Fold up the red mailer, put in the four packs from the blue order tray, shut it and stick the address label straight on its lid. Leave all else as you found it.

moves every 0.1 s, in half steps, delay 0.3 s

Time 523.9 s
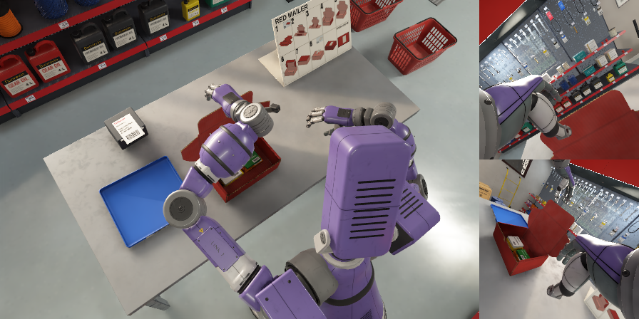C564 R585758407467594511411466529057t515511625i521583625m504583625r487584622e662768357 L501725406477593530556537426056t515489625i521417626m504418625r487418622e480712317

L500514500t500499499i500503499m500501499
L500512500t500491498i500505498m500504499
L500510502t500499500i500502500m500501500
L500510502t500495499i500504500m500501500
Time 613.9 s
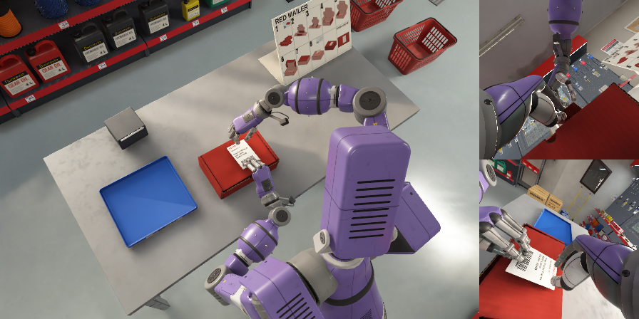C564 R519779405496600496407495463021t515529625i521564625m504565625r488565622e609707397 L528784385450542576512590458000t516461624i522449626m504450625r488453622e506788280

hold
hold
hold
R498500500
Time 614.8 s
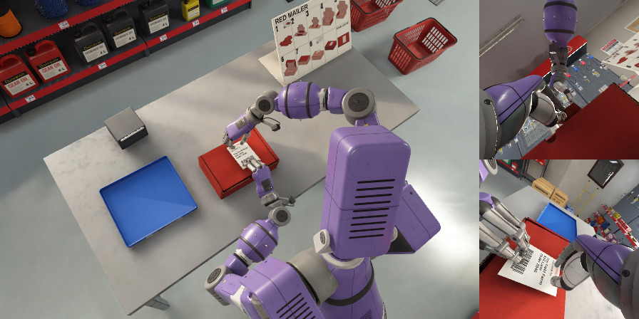C564 R515784404500600500408500461021t515529625i521564625m504565625r488565622e601708396 L528784385450542576512590458000t516461624i522449626m504450625r487452622e506788280

R500504502
R500504500 Lr501502499
R500506500
R500500500
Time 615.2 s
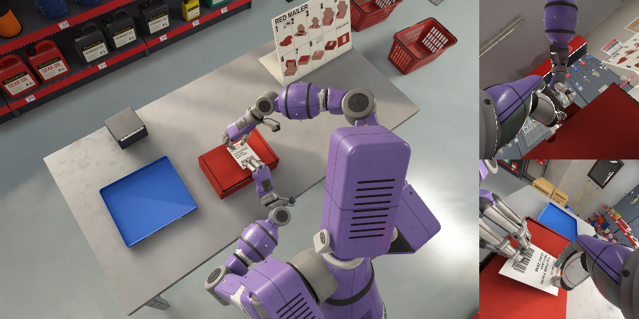C564 R516785404500600500408500461021t515529625i521564625m504565625r488565622e601708396 L528784385450542576512590458000t516461624i522449626m504450625r487452622e506788280

hold
hold
hold
hold
hold
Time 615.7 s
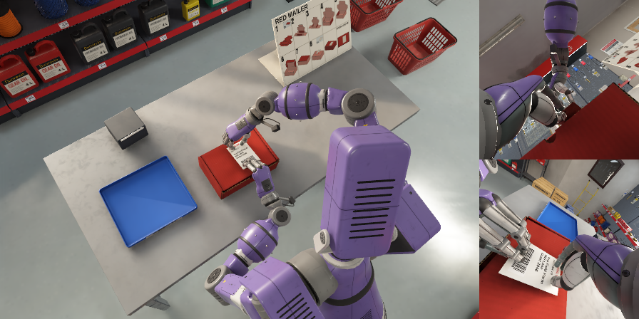C564 R516785404500600500408500461021t515529625i521564625m504565625r488565622e601708396 L528784385450542576512590458000t516462624i522449626m504450624r488453621e506788280

hold
R500502502
R500504502
R500504500t499499500
hold
R500506500
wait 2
Rt499499500 Lt500493498i499505498
Lt500498500i500501500r500501500
Lt500501500i500499500m500499500r500499500
Lt500501500i500499500m500498500r500498500
Lt500501499i500495501m500497500r500497500
Ri500501500 Lt500501499i500496500m500497500r500497500
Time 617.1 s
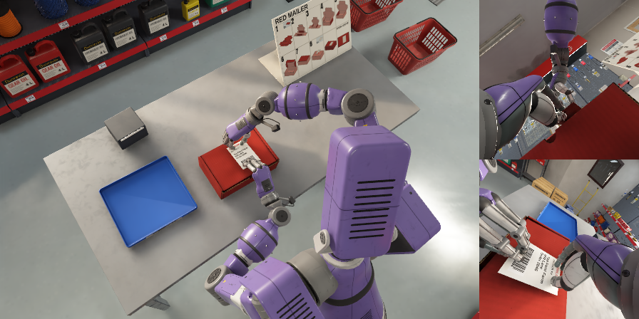C564 R516785404500600500408500461021t515529624i521564625m504565625r488565622e601709396 L528784385450542576512590458000t516463624i521449626m504450624r488454621e506788280

Lt500502499i500496499m500496500r500496500
Li501493500
Lt500502499
Li501496501r500499500
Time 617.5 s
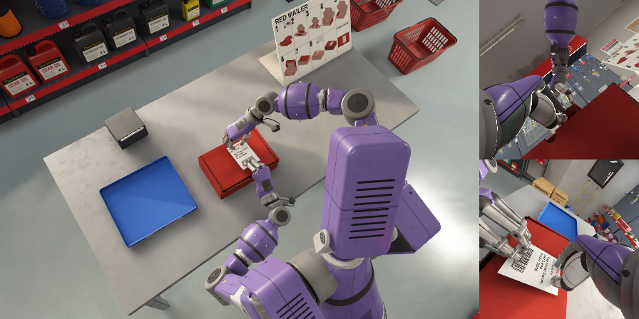C564 R516785404500600500408500461021t515529624i521564625m504565625r488565622e601709396 L528784385450542576512590458002t516466624i521450626m504448624r488451621e506788280

hold
Lt500499500
R500506500
Ri501501500 L502500498t500499501
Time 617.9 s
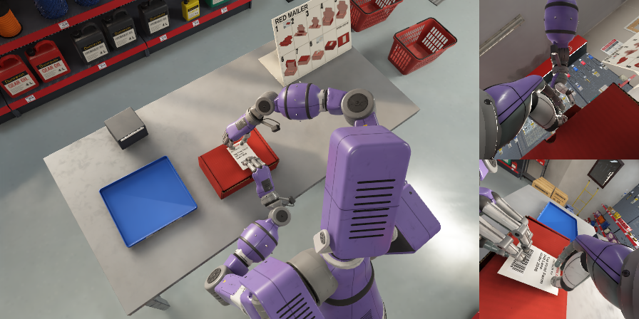C564 R516786404500600500408500461021t515529624i521565625m504565625r488565622e601709396 L528784385450542576512590458010t516469623i522443626m504445624r488448621e506788280

L503500495
R502504500 L503500493t500498500
L503500493
L503500493t500497499
Ri499500500 L505502495
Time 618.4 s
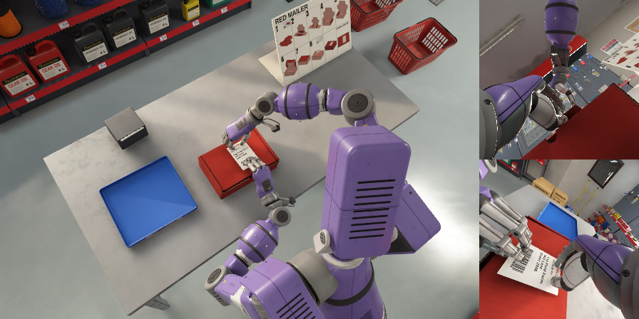C564 R516786404500600500408500461021t515529624i522565625m504565625r488565622e601709396 L528784385450542576512590458011t516469624i522443626m504445624r488448621e506788280

L505502495
R500506500 L505500495
L505500493t500499500
R500504500t500499501 L505500493
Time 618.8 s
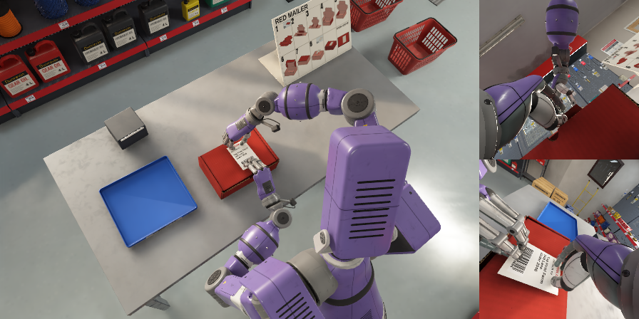C564 R516786404500600500408500461021t515529624i522565625m504565625r488565622e601709396 L529784383450542576512590458009t516468624i522443626m504445624r488448621e506789279

Ri500500501 L503500495
R500504500 L503500495t500501500
R500502500t501501500i500499500 L505500495i499498499m500497500r500497500
L505500493t499500501i499497500m500496501r500493500
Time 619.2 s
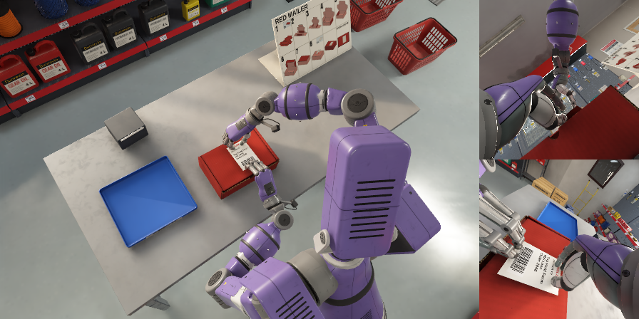C564 R516786404500600500408500461021t515529624i521565625m504565625r488565622e601709396 L530784382450542576512590458007t516466624i522443626m504445624r488448621e507789278

R500504500 L504498491m500497501
Rt501501499 L504496489
L506494489
L508492488r500499500
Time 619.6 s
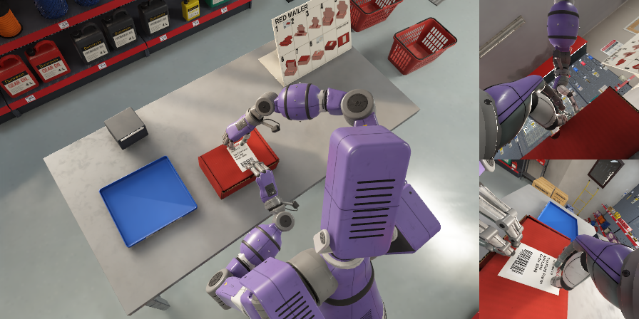C564 R516786404500600500408500461021t515528625i521564626m504565625r488565622e601709396 L531784381450542576512590458010t516467624i521442625m504442624r488445621e507790277

R500504500i500501500 L508492488
L507490486
L506492489
R500506500t499500500m500500501 L504494491
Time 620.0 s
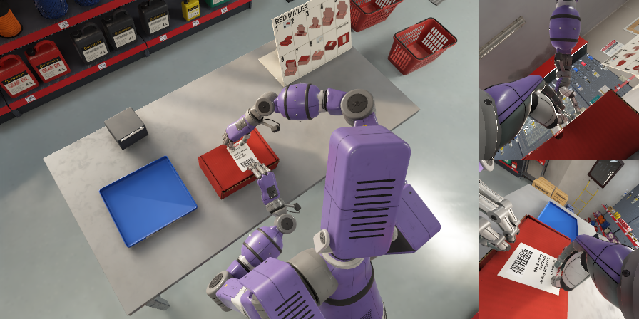C564 R516786404500600500408500461020t515529624i521564625m504565625r488565622e601709396 L532783378450542576512590458010t515466625i521441626m504441625r488441621e508790276

L503496495
hold
R502504500t499500501
Ri501502501
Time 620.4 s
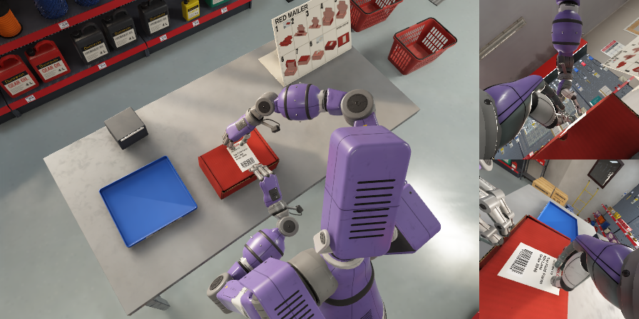C564 R516786404500600500408500461020t515529624i521564625m504565625r488565622e601709396 L534781376450542576512590458010t515466625i521441626m504441625r488440621e508790274

R502506500i501501500
R500506500t500499500 L498498498t500502500i500497500m500497500r500497500
Ri500499500 L492490489500502498500t500508500i500492500m500491500r500492500
Rt500498500 L484480479500504498500t500513500i500487500m500487500r500490500
R502504500 L469470467499506496500t500516500i500484500m500486500r500484500e455484470
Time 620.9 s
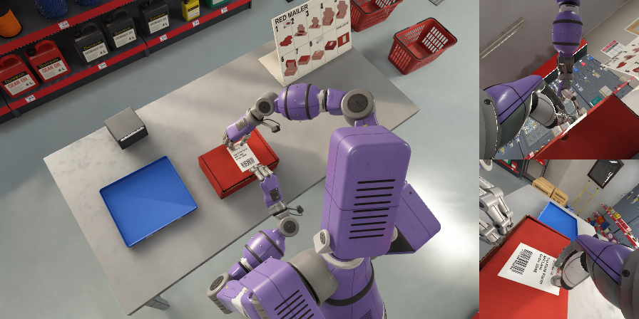C564 R516786404500600500408500461020t515530625i522565626m504565626r488565622e601709396 L534781376450542576512590458011t515466625i521441626m504441625r488440621e508790274

Ri499500500 L457464460497508496500t500518499i500483499m500485500r500487501
L447464460497510496500t500518499i500483499m500483500r500482501
R500506500 L444468462499510494500t500518500i500483500m500481500r500483500
Rm500501500 L440472463499510494500t500515501i500483500m500481500r500483499
